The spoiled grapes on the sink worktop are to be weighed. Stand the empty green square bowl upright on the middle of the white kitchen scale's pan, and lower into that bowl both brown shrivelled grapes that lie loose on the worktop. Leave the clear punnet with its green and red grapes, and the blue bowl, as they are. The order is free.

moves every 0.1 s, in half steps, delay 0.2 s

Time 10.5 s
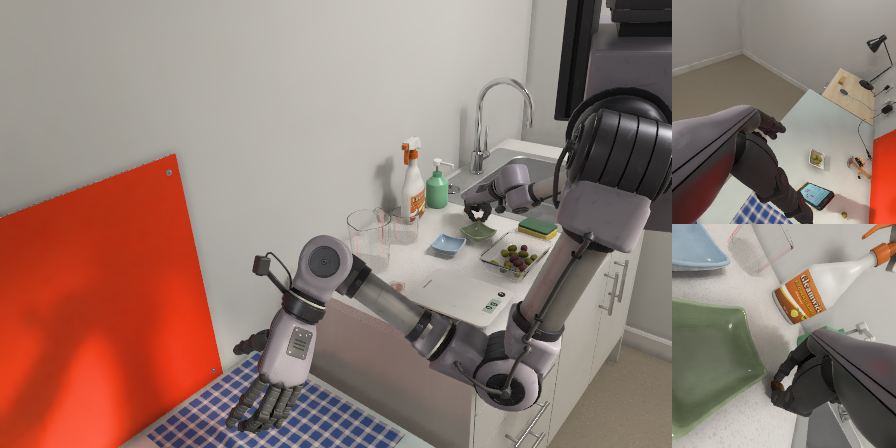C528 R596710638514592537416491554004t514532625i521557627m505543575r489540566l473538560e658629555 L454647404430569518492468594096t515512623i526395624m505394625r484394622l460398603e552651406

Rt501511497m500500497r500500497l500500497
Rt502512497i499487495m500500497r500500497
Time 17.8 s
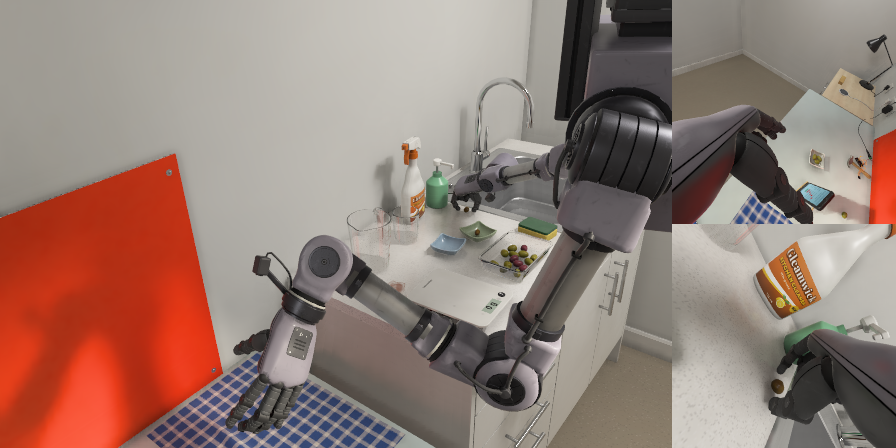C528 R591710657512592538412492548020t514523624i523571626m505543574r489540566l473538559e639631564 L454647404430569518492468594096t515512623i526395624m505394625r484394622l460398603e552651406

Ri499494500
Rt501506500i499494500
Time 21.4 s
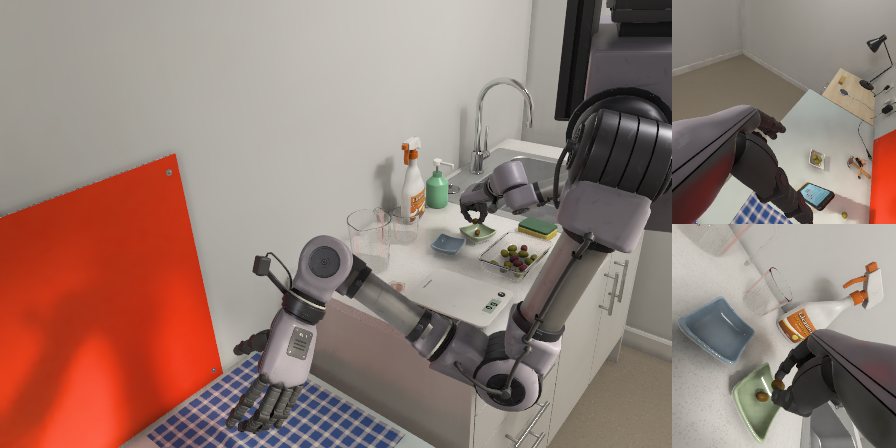C528 R588697613517593532424492564004t515533624i521559626m505544566r488541558l472539553e668626550 L454647404430569518492468594096t515512623i526395624m505394625r484394622l460398603e552651406

R498532507
R497536505
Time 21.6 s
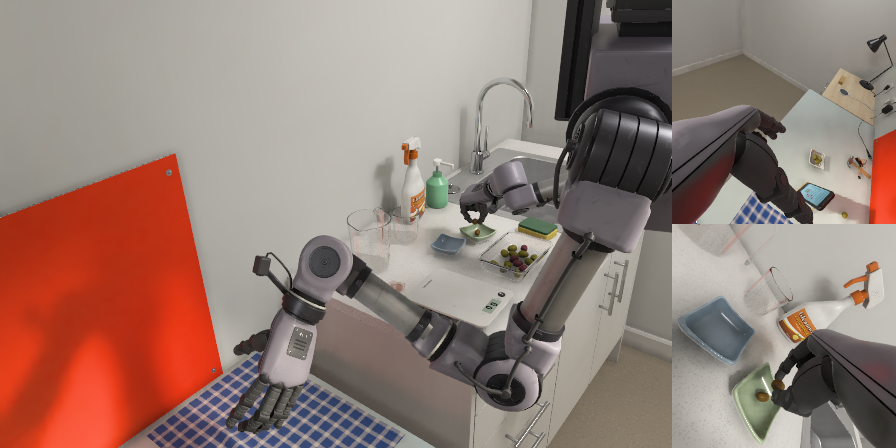C528 R588698613517593532424492564004t515533624i521559626m505544566r488541559l472539553e668627550 L454647404430569518492468594096t515512623i526395624m505394625r484394622l460398603e552651406

R497534503
R501532502
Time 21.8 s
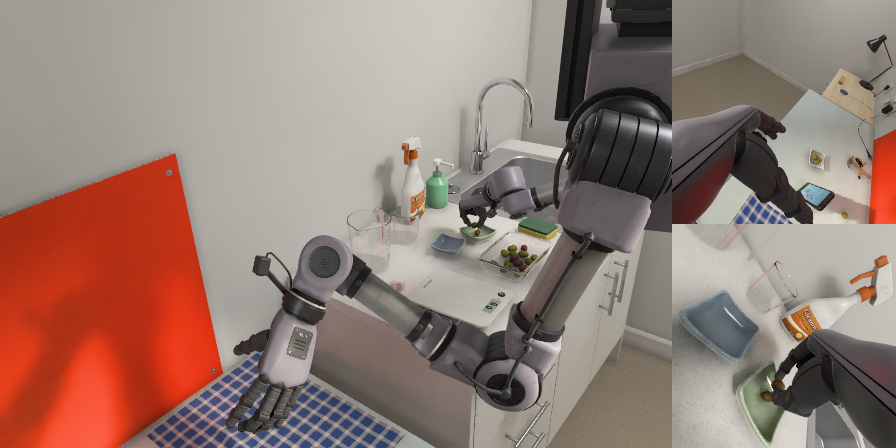C528 R588702614517593532424492564004t515533624i521559626m505544566r488541559l472539553e666630548 L454647404430569518492468594096t515512623i526395624m505394625r484394622l460398603e552651406

R501522502500502500500
R501512502
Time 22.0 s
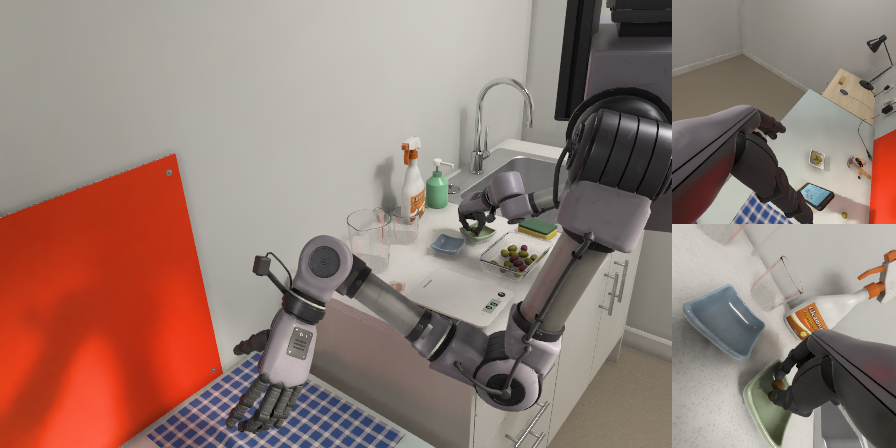C528 R587706614517593532424492564004t515533624i521559626m505544566r488541559l472539553e664633545 L454647404430569518492468594096t515512623i526395624m505394625r484394622l460398603e552651406

hold
Rm500500501r500500501
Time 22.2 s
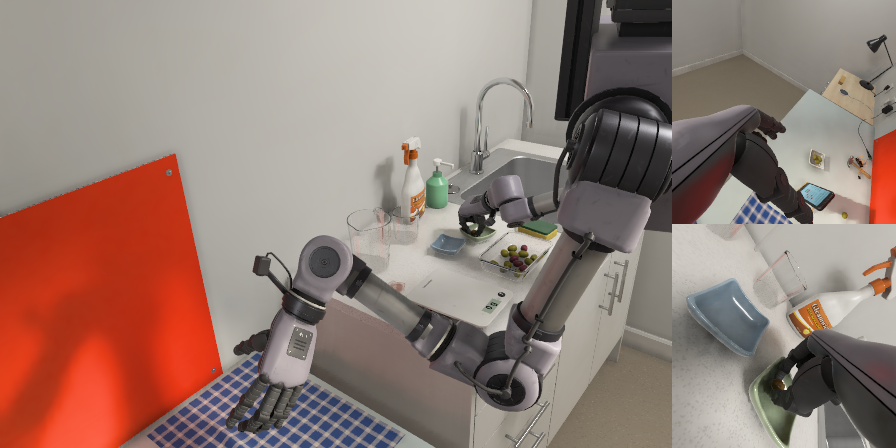C528 R588708615518593532424492565004t515533624i521559626m505544566r488541559l472539553e662634544 L454647404430569518492468594096t515512623i526395624m505394625r484394622l460398603e552651406

hold
Rt501503499i500497499
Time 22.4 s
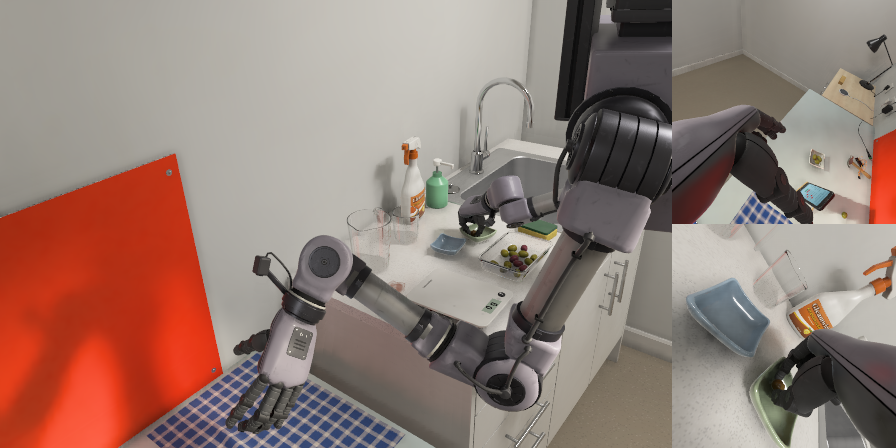C528 R588708615517593532424492565004t515533624i521559626m505544566r488541559l472539553e662635544 L454647404430569518492468594096t515512623i526395624m505394625r484394622l460398603e552651406

Rt500501500i500499500m500500499r500500499
Rt500499500i500501500
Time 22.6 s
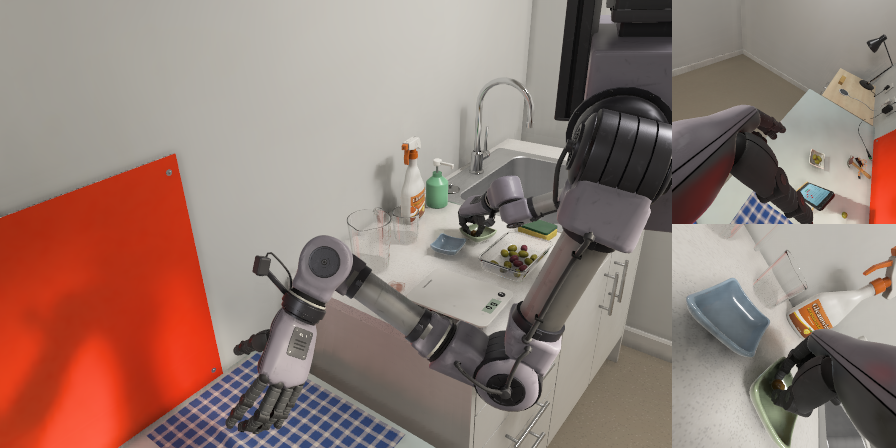C528 R588708615517593532424492565004t515533624i521559626m505544567r488541560l472539553e662635544 L454647404430569518492468594096t515512623i526395624m505394625r484394622l460398603e552651406

hold
Rt500499500i500502500
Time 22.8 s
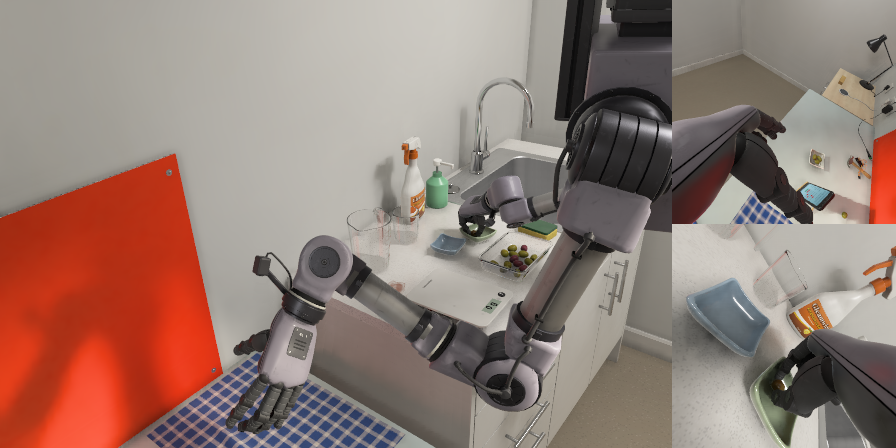C528 R588708615517593532424492565005t515532624i521559626m505544567r488541559l472539553e662635544 L454647404430569518492468594096t515512623i526395624m505394625r484394622l460398603e552651406

hold
Rt500497500i500505500
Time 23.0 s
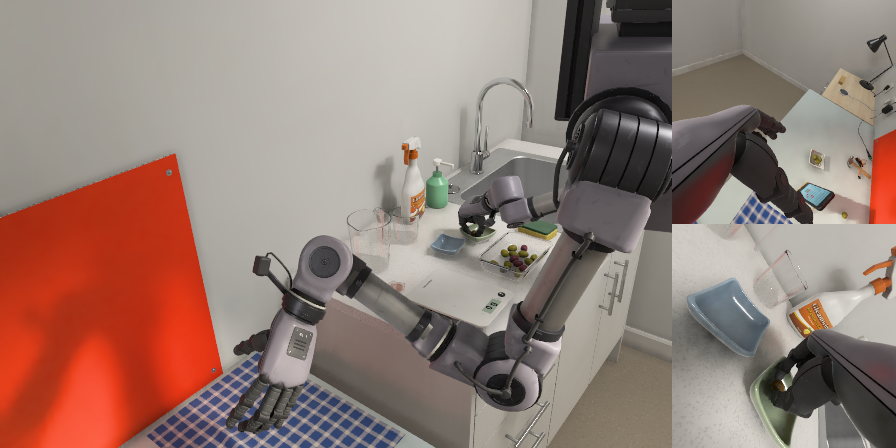C528 R588708615517593532424492565006t514531624i522559626m505544566r488541559l472539553e662635544 L454647404430569518492468594096t515512623i526395624m505394625r484394622l460398603e552651406

hold
Ri500505501
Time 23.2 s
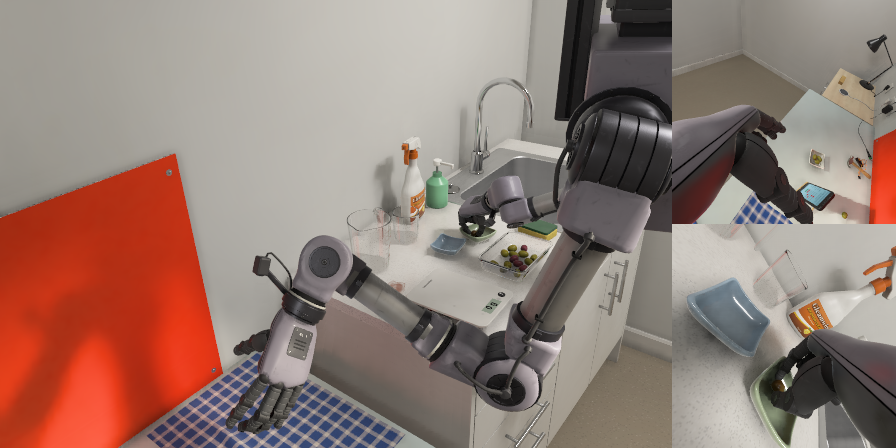C528 R588708615517593532424492565007t514530624i522560625m505544566r488541559l472539553e662635544 L454647404430569518492468594096t515512623i526395624m505394625r484394622l460398603e552651406

Rt501500500
R499494498
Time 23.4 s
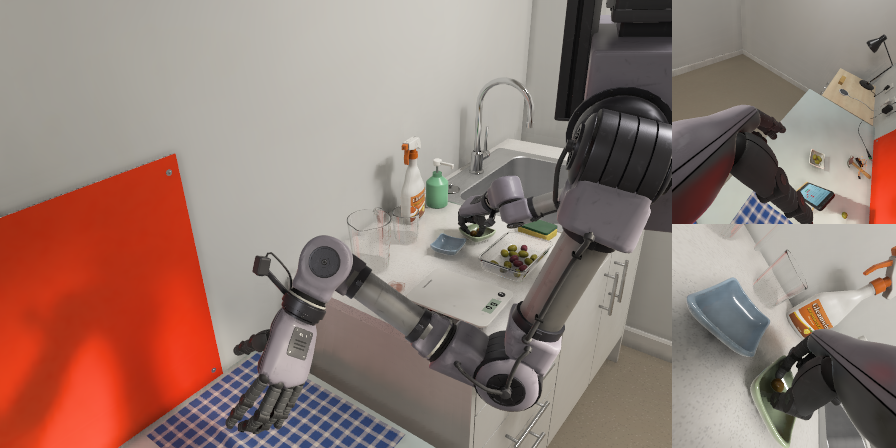C528 R588708615517593532424492565010t514528624i522563625m505544566r488541559l472539553e662635544 L454647404430569518492468594096t515512623i526395624m505394625r484394622l460398603e552651406

R499478498t500501500
R500462500500502500500i500501500m500500503r500499502l500499502
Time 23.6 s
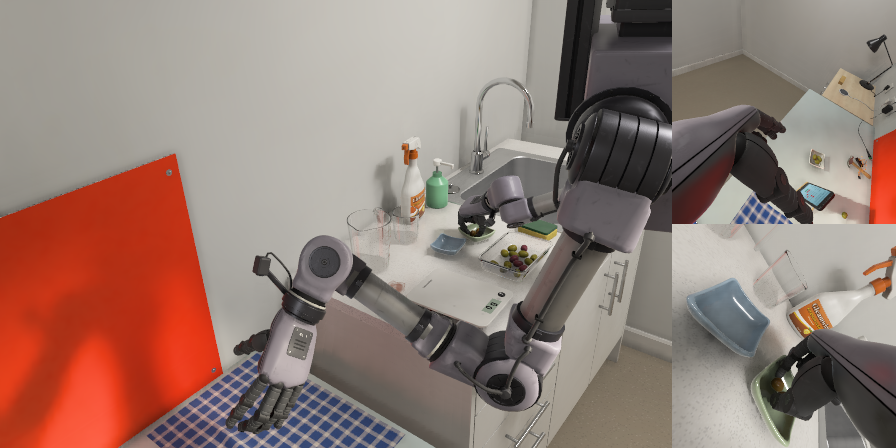C528 R588708615517593532424492565011t515528624i522564626m505544566r488541559l472539553e662635544 L454647404430569518492468594096t515512623i526395624m505394625r484394622l460398603e552651406

R501452504497514500500i500499499m500500505r500499505l500499504
R500452503494524500500m500500506r500499506l500499504
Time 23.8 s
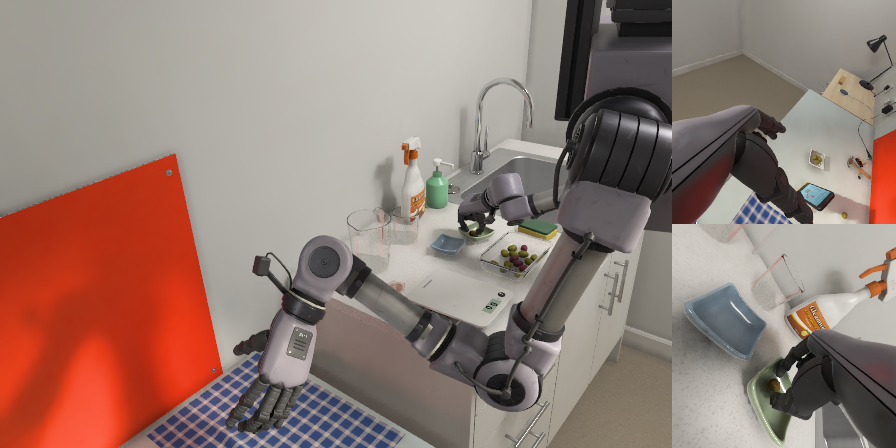C528 R587705614517593532425492565011t515529624i522565626m505544566r488541559l473539553e663634545 L454647404430569518492468594096t515512623i526395624m505394625r484394622l460398603e552651406

R502458499494530500500m500500505l500499503
R506474498494530500500r500500502l500499502
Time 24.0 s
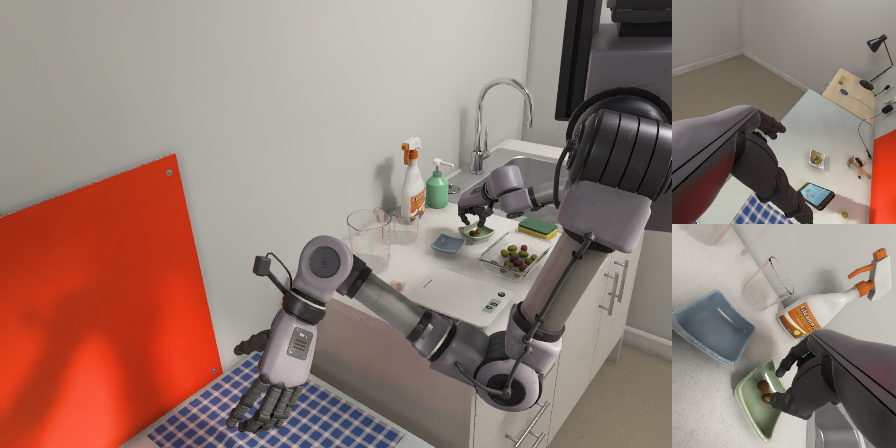C528 R588699615519594529429493570011t515529624i522565626m505544570r489540562l473538556e665631548 L454647404430569518492468594096t515512623i526395624m505394625r484394622l460398603e552651406

R507492499496526498500r500500501
R507504499497522497500m500500501r500500501l500500501
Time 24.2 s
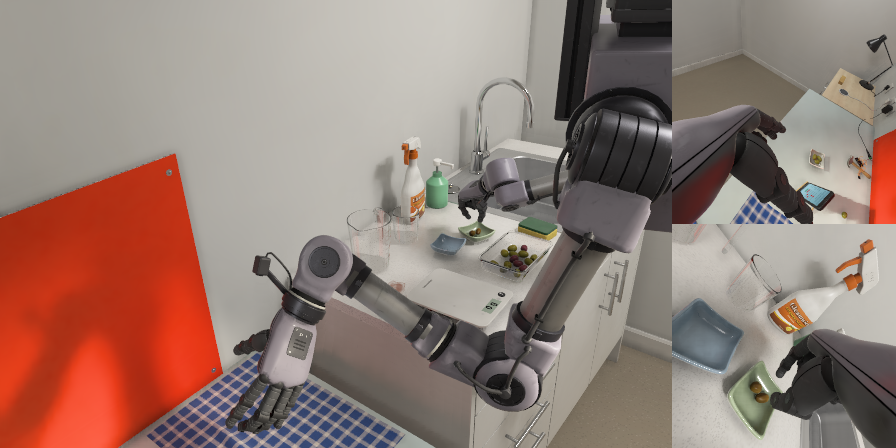C528 R588695614522594525438494578010t515529624i522564625m505544573r489540565l473538558e665629550 L454647404430569518492468594096t515512623i526395624m505394625r484394622l460398603e552651406

R506512498499516498500
R502512499499510498500
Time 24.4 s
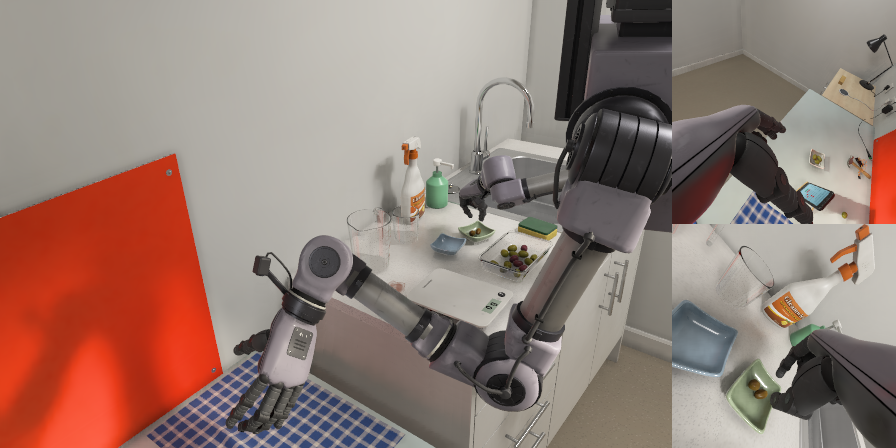C528 R589695614525595521445496584010t515529624i522564625m505544574r489540565l473537559e664630550 L454647404430569518492468594096t515512623i526395624m505394625r484394622l460398603e552651406

hold
hold
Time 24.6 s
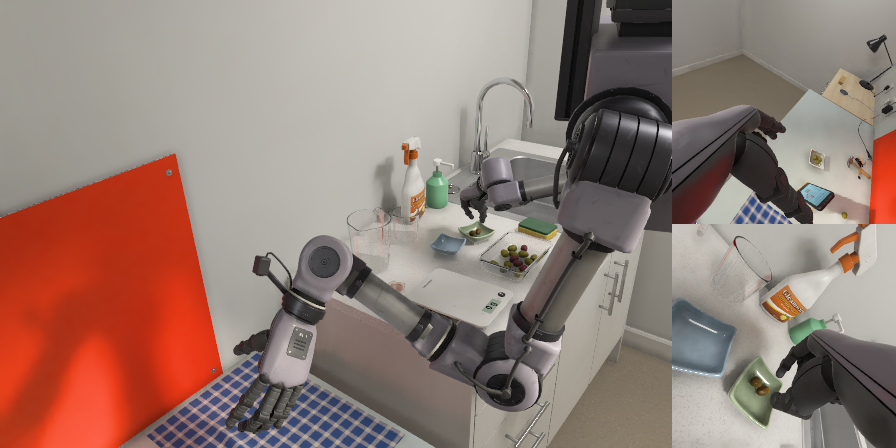C528 R590696614526595519450496586010t515529624i522564625m505544574r489540566l473537559e662632549 L454647404430569518492468594096t515512623i526395624m505394625r484394622l460398603e552651406

hold
hold
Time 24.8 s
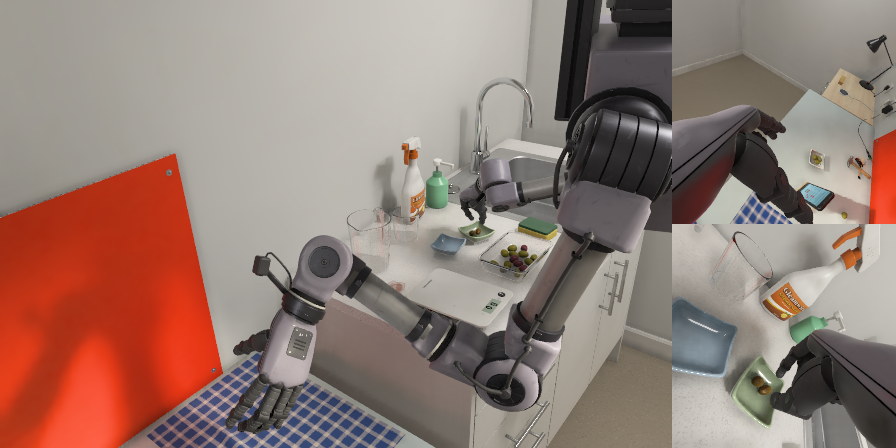C528 R590697614527594519451497587010t515529624i522564625m505544574r489540566l473537559e661633548 L454647404430569518492468594096t515512623i526395624m505394625r484394622l460398603e552651406

Rt500499500i500501500
Rt500494501i501508502m500500506
Rt500480503i502520503m500506526
Rt500468500i503533500m500531544
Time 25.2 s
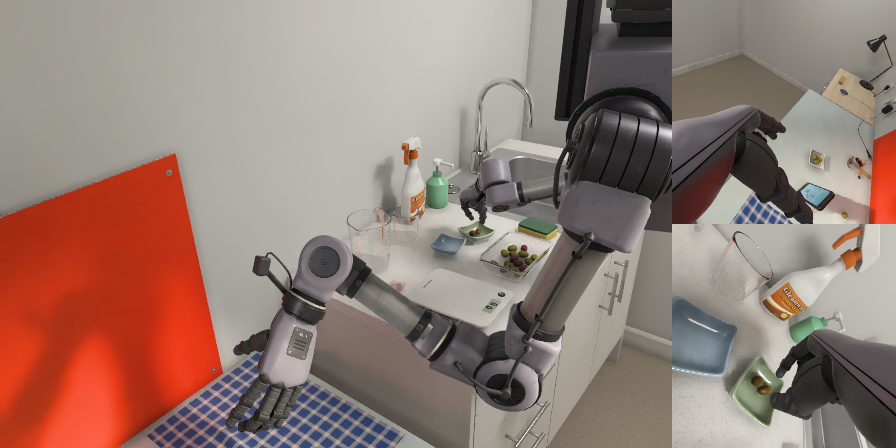C528 R590697614527594519451497587011t515529624i522564625m505544574r489540566l473537559e661633548 L454647404430569518492468594096t515512623i526395624m505394625r484394622l460398603e552651406

Rt501468497i503531497m500555541
Rt501479496m500550521
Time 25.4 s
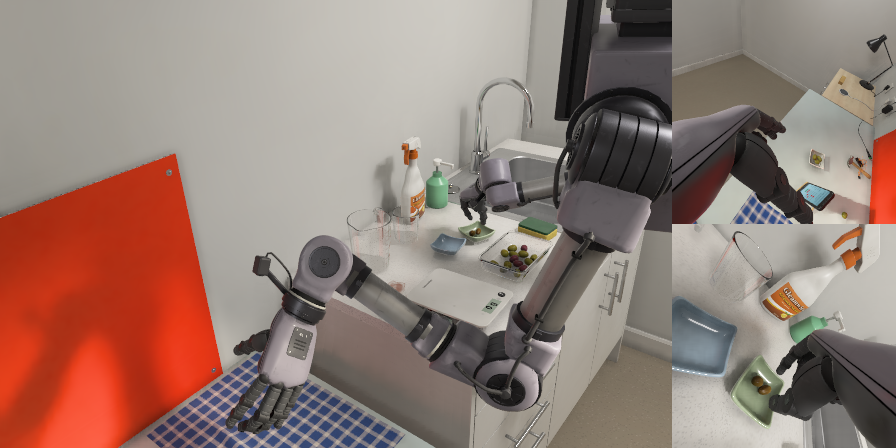C528 R590697614527594519451497587024t515520626i523574628m505544585r489540566l473537559e661633548 L454647404430569518492468594096t515512623i526395624m505394625r484394622l460398603e552651406

Rm500532504
Rm500513499
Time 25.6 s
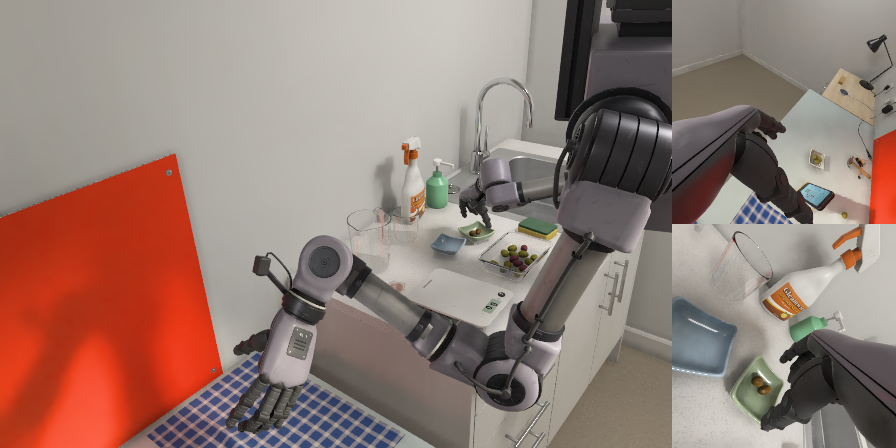C528 R590697614527594519451497587073t515498626i525598627m505574621r489540566l473537559e661633548 L454647404430569518492468594096t515512623i526395624m505394625r484394622l460398603e552651406

hold
Rm500502500
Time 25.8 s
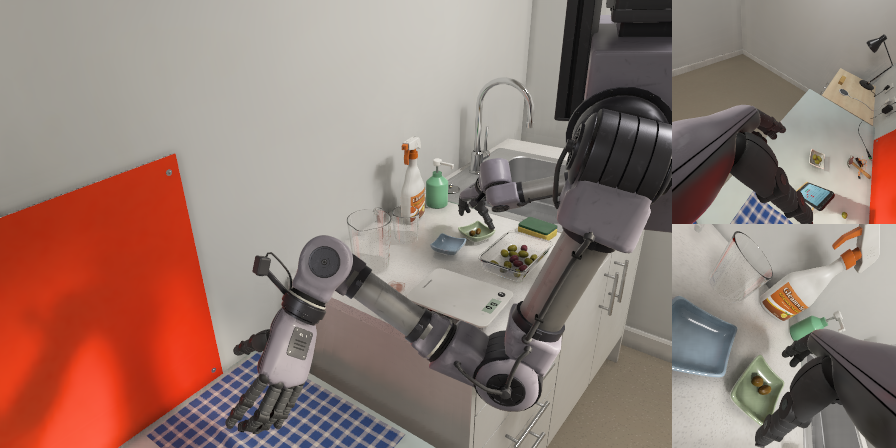C528 R590697614527594519451497587096t515489623i526605625m505601626r489540566l473537559e661633548 L454647404430569518492468594096t515512623i526395624m505394625r484394622l460398603e552651406

hold
Rt500502501i500498501m500497501
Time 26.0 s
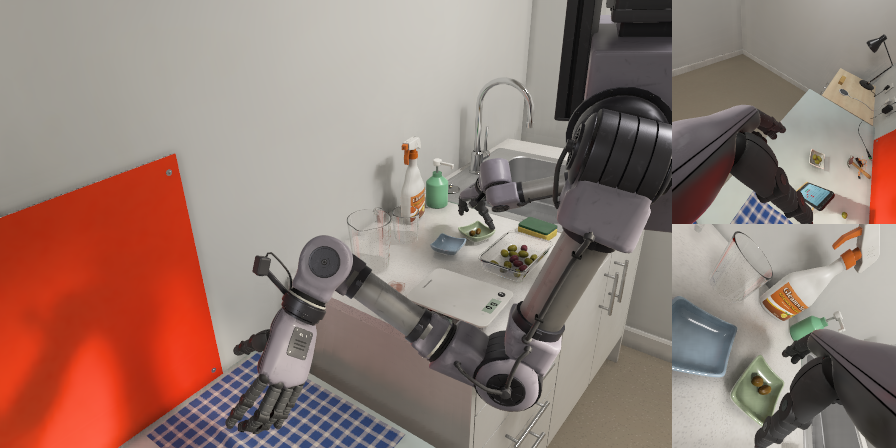C528 R590697614527594519451497587096t515488623i526605625m505605625r489540566l473537559e661633548 L454647404430569518492468594096t515512623i526395624m505394625r484394622l460398603e552651406

R498512501501504502500
R496530501501508502500m500498500
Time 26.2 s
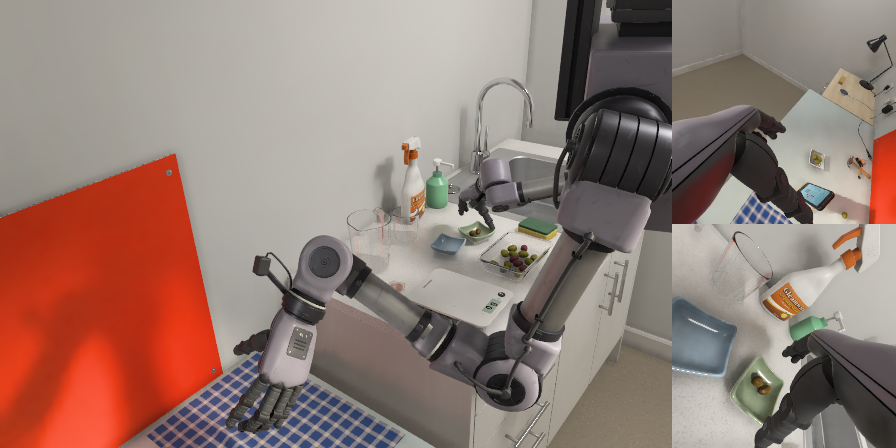C528 R590697614527594519451497587096t515488623i526605625m505606625r489540566l473537559e661633548 L454647404430569518492468594096t515512623i526395624m505394625r484394622l460398603e552651406

R496540498500506500500
R497540497
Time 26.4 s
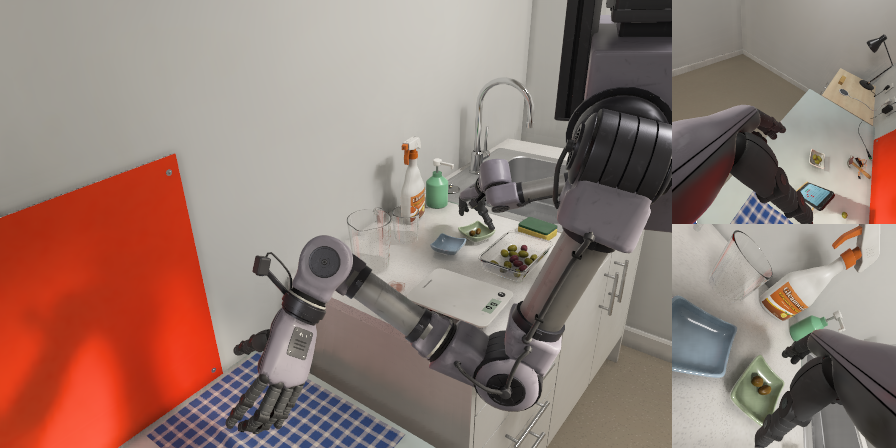C528 R590698614527594519452496588096t515489624i526603625m505604626r489540566l473537559e660634547 L454647404430569518492468594096t515512623i526395624m505394625r484394622l460398603e552651406

R500536500
R500532500
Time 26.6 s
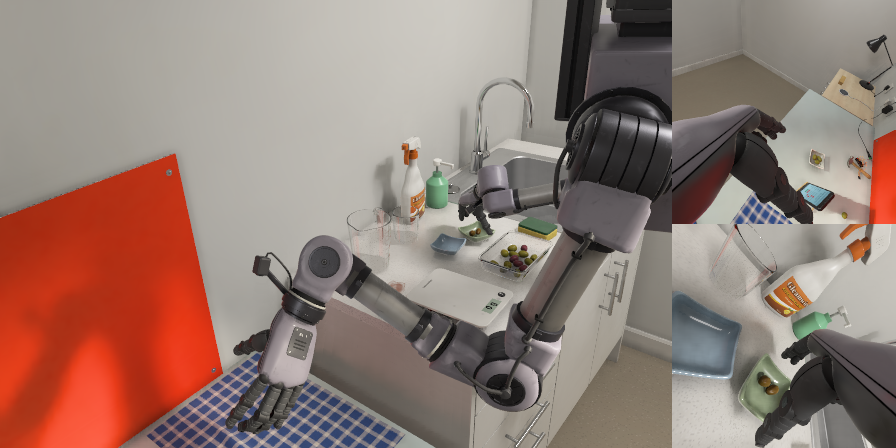C528 R589701614527595518454496589096t516490624i526602626m505603626r489540566l473537559e657638544 L454647404430569518492468594096t515512623i526395624m505394625r484394622l460398603e552651406

R500520500
hold
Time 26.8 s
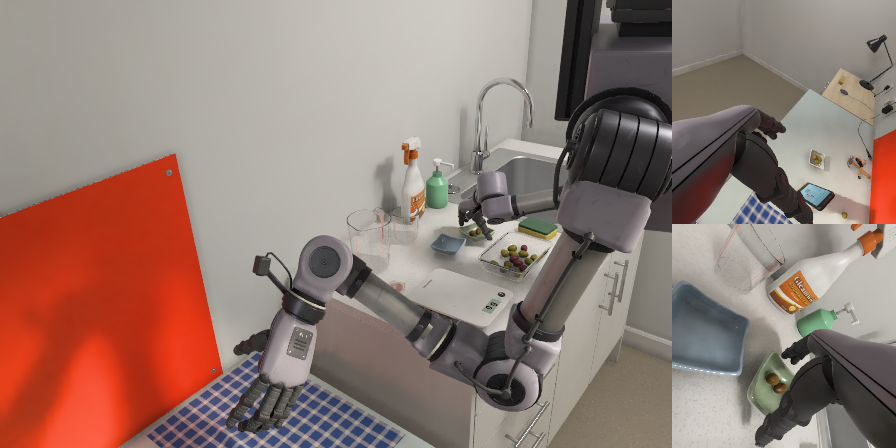C528 R589706614527594518454497589096t516490624i526602626m505604625r489540566l473537559e655640542 L454647404430569518492468594096t515512623i526395624m505394625r484394622l460398603e552651406

hold
Rt499502501
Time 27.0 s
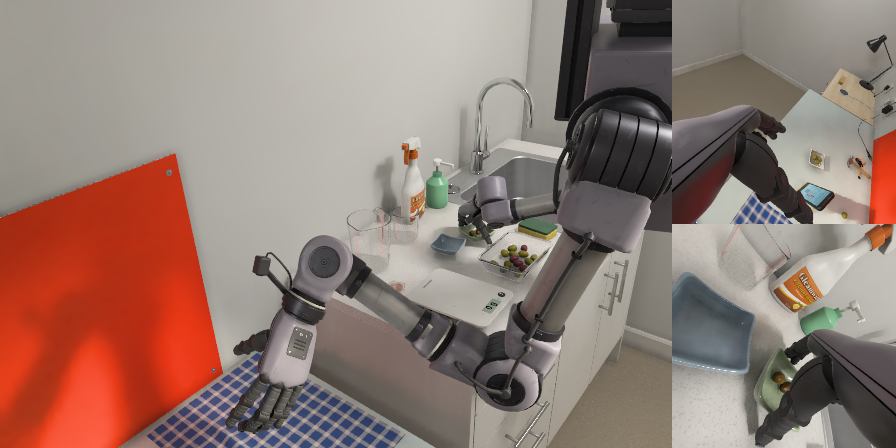C528 R589709614527594518454497589096t516490624i526602626m505604625r489540566l473537559e653641541 L454647404430569518492468594096t515512623i526395624m505394625r484394622l460398603e552651406

Rt499506501i500498500m500496500
Rt500505501i500497500m500495500
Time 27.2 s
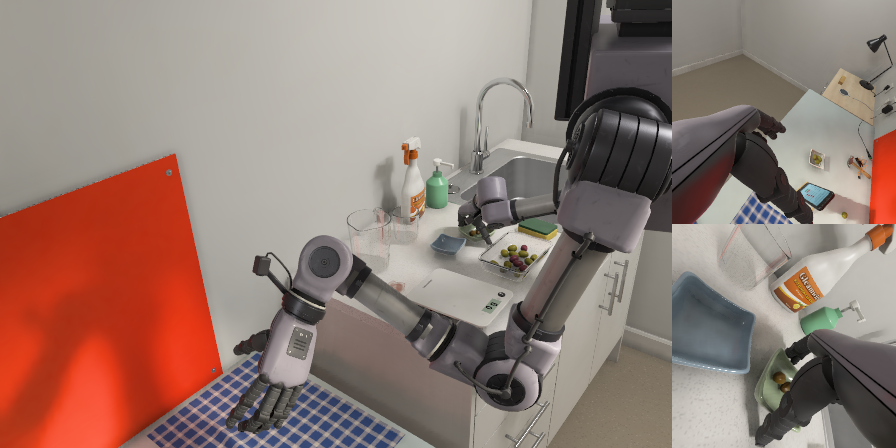C528 R589709614527594518454496589096t516490624i526602626m505604625r489540566l473537559e653641541 L454647404430569518492468594096t515512623i526395624m505394625r484394622l460398603e552651406

Rt500504500i500498499m500495500
Rt500499500i501505499m500495500
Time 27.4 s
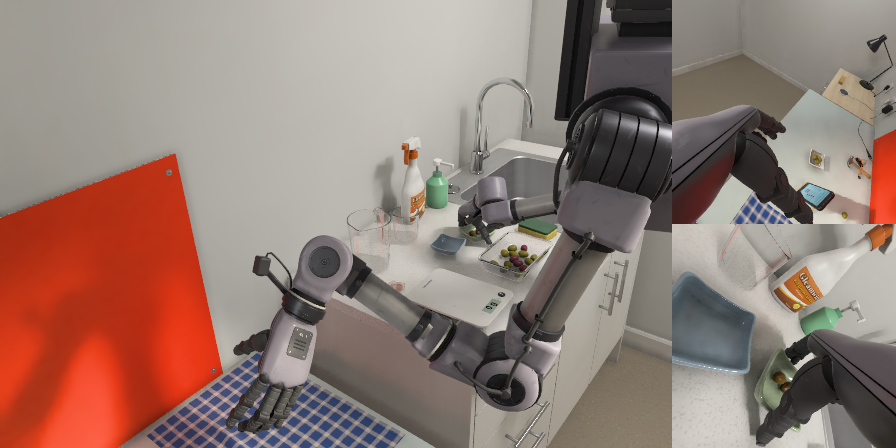C528 R589709614527594518454496589095t515492624i525601626m505603625r489540566l473537559e653641541 L454647404430569518492468594096t515512623i526395624m505394625r484394622l460398603e552651406

Rm500495500
Rm500495500
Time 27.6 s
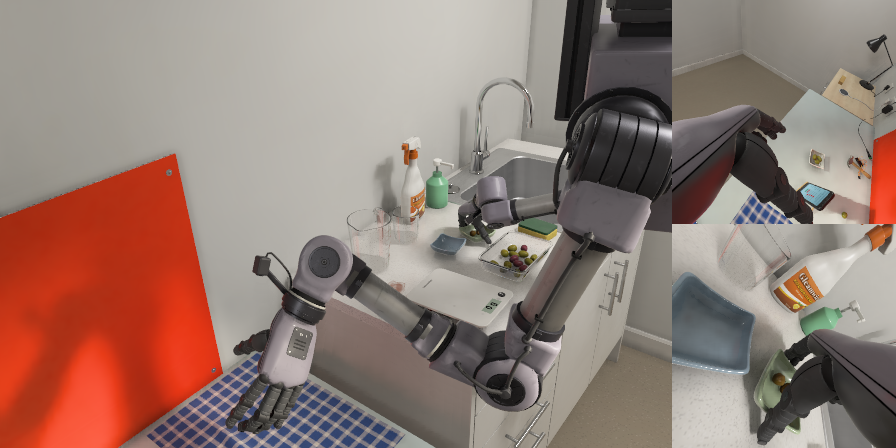C528 R589709614527594518454496589091t515493624i525599627m505599625r489540566l473537559e653641541 L454647404430569518492468594096t515512623i526395624m505394625r484394622l460398603e552651406

Rm500495500
Rm500495500
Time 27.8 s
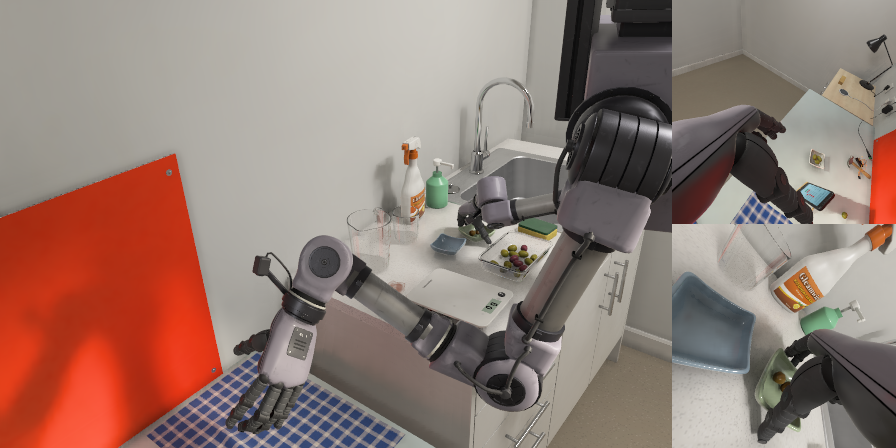C528 R589709614527594518454496589091t515493625i526603625m505596625r489540566l473537559e653641541 L454647404430569518492468594096t515512623i526395624m505394625r484394622l460398603e552651406

Rm500495500
Rm500495500
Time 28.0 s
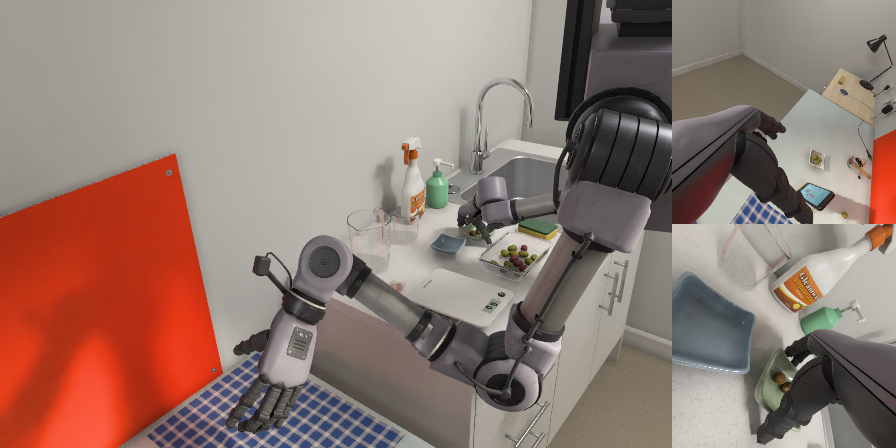C528 R589709614527594518454496589091t515492624i526604625m505593625r489540566l473537559e653641541 L454647404430569518492468594096t515512623i526395624m505394625r484394622l460398603e552651406

Rm500495500
Rm500499500
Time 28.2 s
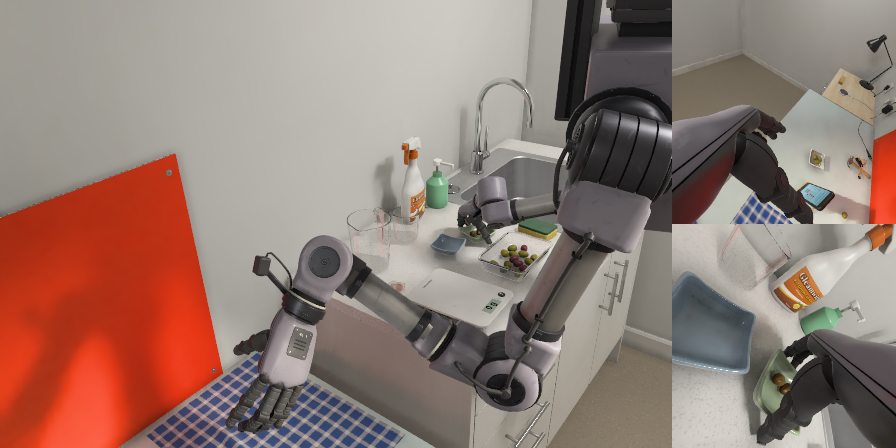C528 R589709614527594518454496589090t514492624i526604625m505590625r489540566l473537559e653641541 L454647404430569518492468594096t515512623i526395624m505394625r484394622l460398603e552651406

Rt501508502i500496502m500498500
Rt501515503i499492502m500495499r500500497l500500498
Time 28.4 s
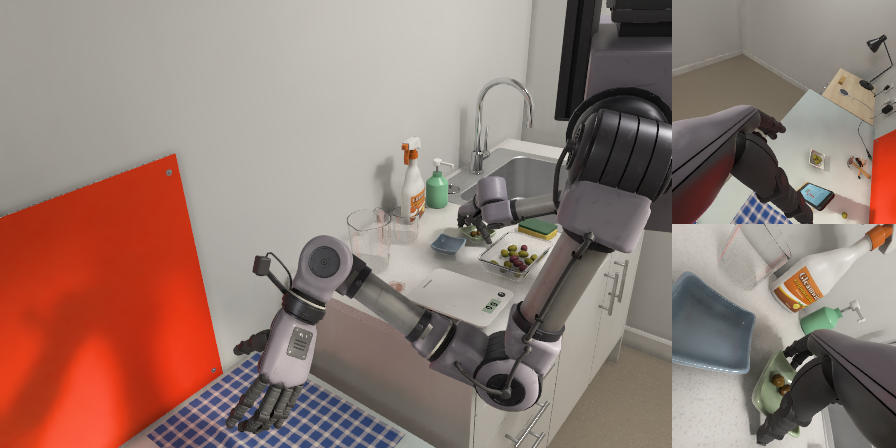C528 R589709614527594518454496589089t515492624i526604625m505587625r489540566l473537559e653641541 L454647404430569518492468594096t515512623i526395624m505394625r484394622l460398603e552651406

Rt500519503i499490502m500492499
R500496500m500489498r500500497l500500497
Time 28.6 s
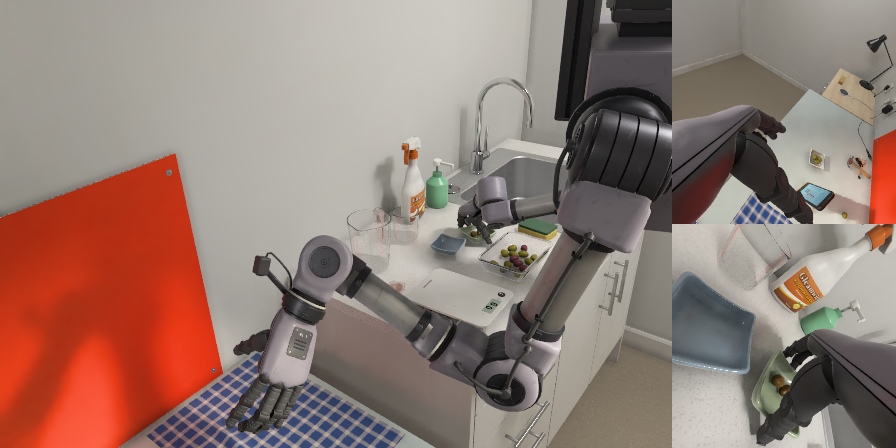C528 R589709614527594518454496589088t515493624i526603625m505587625r489540566l473537559e653641541 L454647404430569518492468594096t515512623i526395624m505394625r484394622l460398603e552651406

R500476500i500497500r500500497
R500452500498496501500i500498500l500500498
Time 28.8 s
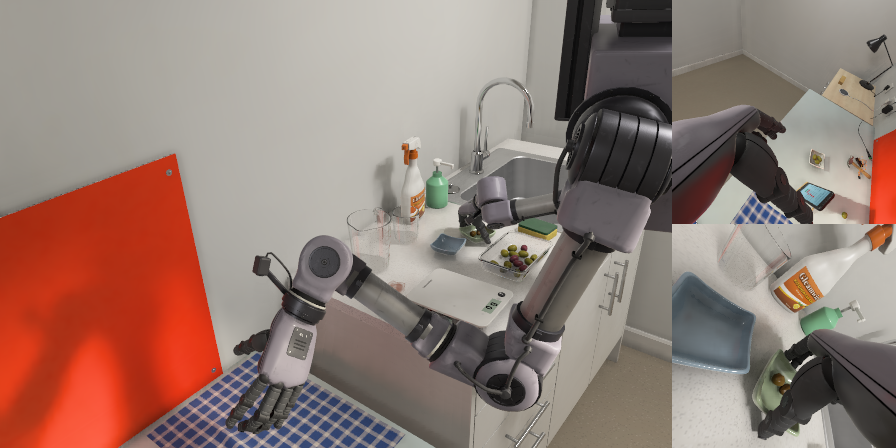C528 R589709614527594518454496589081t515496625i525596627m505588625r489540563l473537558e653641541 L454647404430569518492468594096t515512623i526395624m505394625r484394622l460398603e552651406

R499440496497482503500m500490499r500500497l500500498
R495438485494470502500
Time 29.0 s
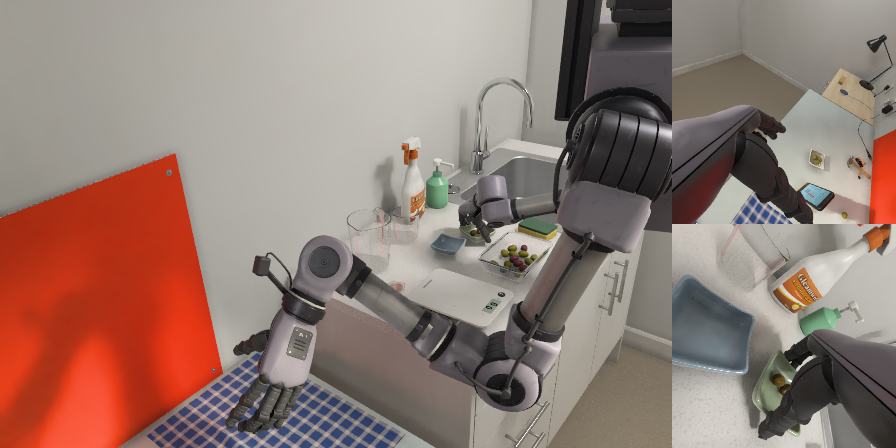C528 R589707613527594518454496589080t514496625i525596627m505587625r489540562l473537556e655640542 L454647404430569518492468594096t515512623i526395624m505394625r484394622l460398603e552651406

R487450466494464502500r500501497l500501498
R478464450494462502500
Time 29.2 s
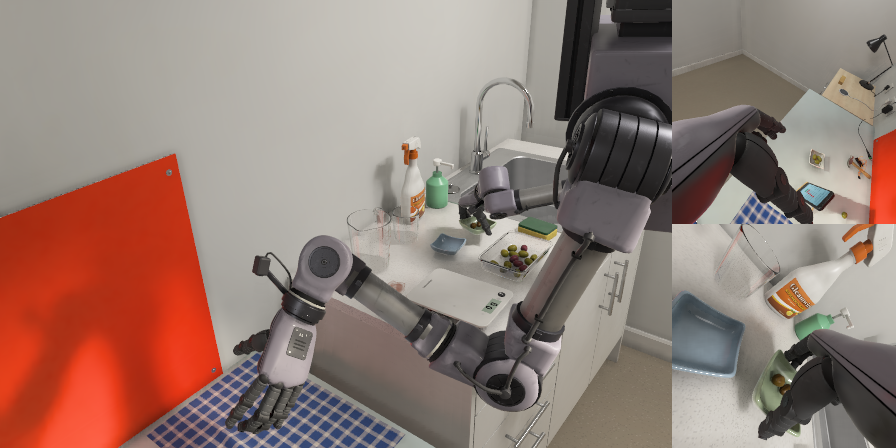C528 R589700613525595519449497586080t514496625i525596627m505587625r489540560l473537555e660635546 L454647404430569518492468594096t515512623i526395624m505394625r484394622l460398603e552651406

R475482434495462504500
R471492427495464504500r500501499l500501498
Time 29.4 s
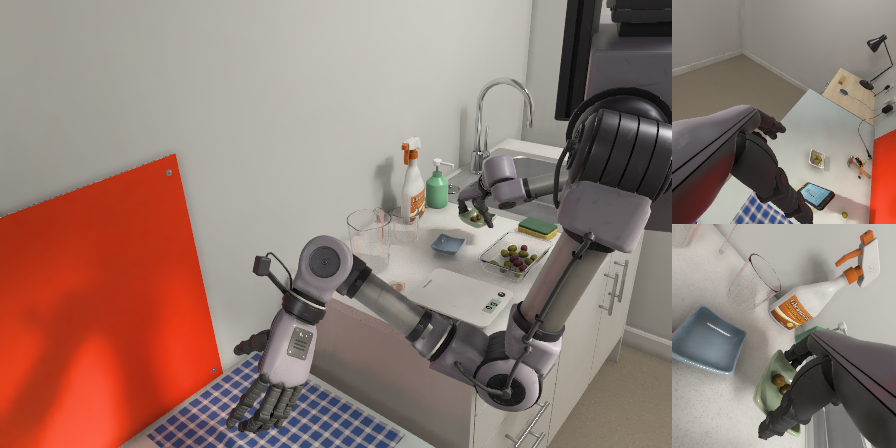C528 R587694610522595520438498578080t514496625i525596627m505587625r489540558l473538554e665629550 L454647404430569518492468594096t515512623i526395624m505394625r484394622l460398603e552651406

R470498420495464504500
R468500420497462503500
